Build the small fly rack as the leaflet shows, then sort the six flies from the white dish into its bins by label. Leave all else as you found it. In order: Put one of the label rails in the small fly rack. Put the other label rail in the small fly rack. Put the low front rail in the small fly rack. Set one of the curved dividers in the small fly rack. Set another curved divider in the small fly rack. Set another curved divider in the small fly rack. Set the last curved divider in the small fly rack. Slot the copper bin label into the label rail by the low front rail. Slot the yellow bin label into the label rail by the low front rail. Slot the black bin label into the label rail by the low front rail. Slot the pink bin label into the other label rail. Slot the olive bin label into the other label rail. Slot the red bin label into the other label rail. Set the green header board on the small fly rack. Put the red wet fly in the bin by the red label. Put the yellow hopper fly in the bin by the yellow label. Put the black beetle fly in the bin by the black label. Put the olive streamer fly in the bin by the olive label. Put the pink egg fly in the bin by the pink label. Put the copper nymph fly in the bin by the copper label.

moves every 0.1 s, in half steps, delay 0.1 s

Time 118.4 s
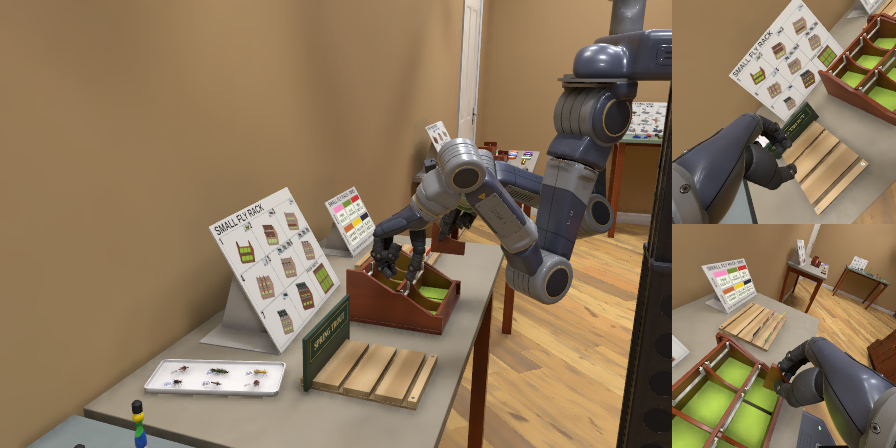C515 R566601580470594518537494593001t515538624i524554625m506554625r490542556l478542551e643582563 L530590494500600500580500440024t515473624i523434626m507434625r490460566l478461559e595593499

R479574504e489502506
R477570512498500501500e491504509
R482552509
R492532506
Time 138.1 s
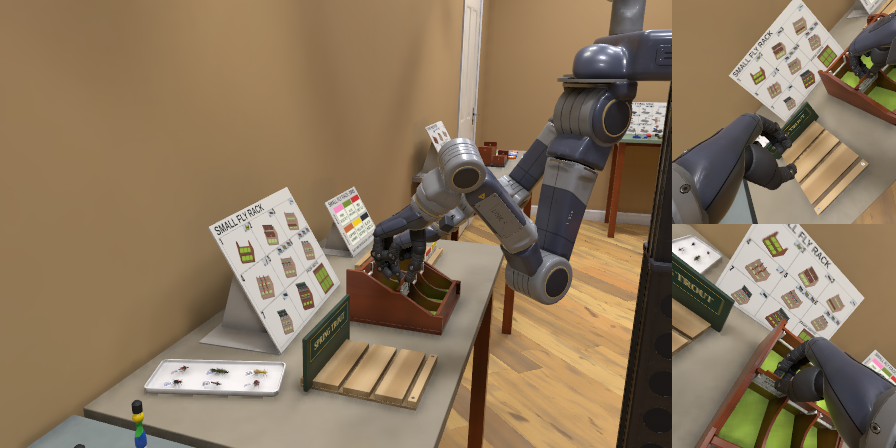C515 R541617560490599506408488537000t515541625i524553625m506553625r490543556l478542551e614583613 L530589494500600500580500440024t515473624i523434626m507434625r490460566l478461559e595593499

Rt500504499i499498499m500498499
R503500501499500498500t500499500i500501500m500501500
Rt500498500i501502500m499502500
Rt500497500i500503500m500503500
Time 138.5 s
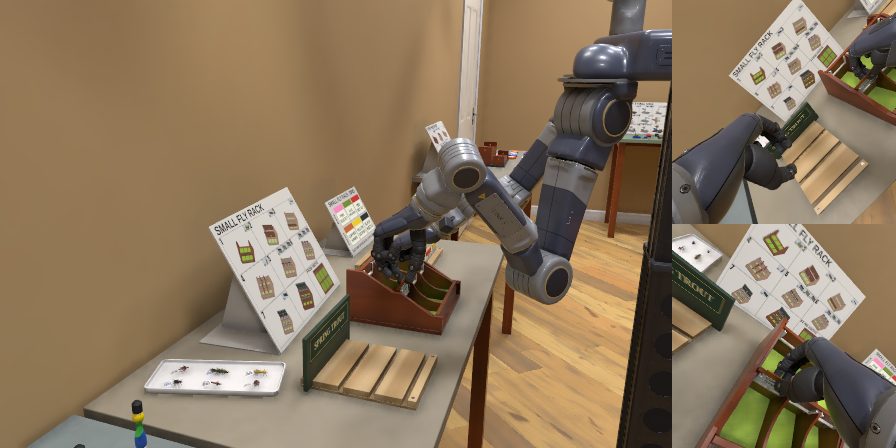C515 R541617560490599505408489537000t515540625i524555625m506555625r490543556l478542551e614582613 L530589494500600500580500440024t515473624i523434626m507434625r490460566l478461559e595593499

Rt500496500i500504500m500504500
Rt500490500i500509501m500509500r500498504l500498504
Ri500507501m500507500l500499503
Rt500494499r500498507l501498506
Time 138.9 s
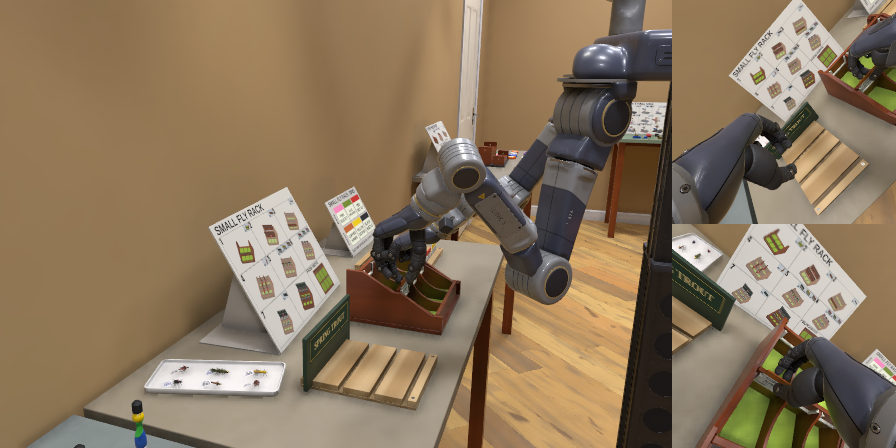C515 R541617560490599505408489537017t515531625i524563625m506563625r490542559l478541553e614583613 L530589494500600500580500440024t515473624i523434626m507434625r490460566l478461559e595593499

Rr500499504l501500503
R501492502r500500504l500500503
R503482501r500500502l500500502
R507470510t500502500i500498500m500499500r500499503l501499503e493494508
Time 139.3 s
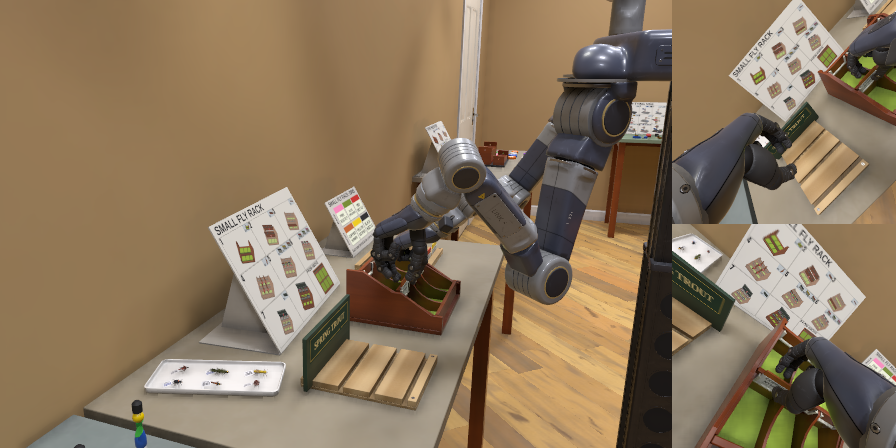C515 R541615560490599505408489537020t515529624i524564626m506564625r490541564l478540557e613582613 L530589494500600500580500440024t515473624i523434626m507434625r490460566l478461559e595593499

R512462528t501507499i499495499m500496499r500499501l501499501e502498521
R521468552t500501500i500498499m500499499r500500502l501499501e522508534
R529486577t501506499i499496499m500496499r500500499l500500499
R533500593t500498501i500502501m500501501r500500501l500500501
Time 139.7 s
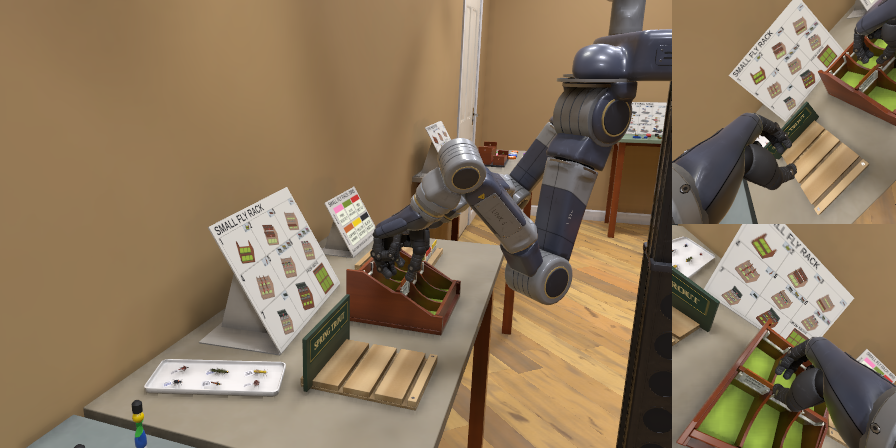C515 R544609568490599505408489537013t515533624i523561625m506562624r490540566l479539559e615583617 L530590494500600500580500440024t515473624i523434626m507434625r490460566l478461559e595593499

R533504598i500502501
R531508599499500498500e588528526
R533510598e594526512
R536510599e599526491
